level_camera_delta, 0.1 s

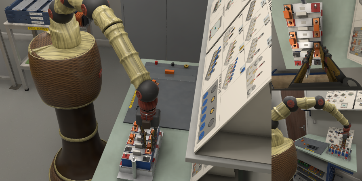R 10 1020 997, 0 100 0, 98 0 -22, 23. Base. Camera 1136, -3 59 80, 100 4 0

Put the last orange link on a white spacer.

R501495500500500500500
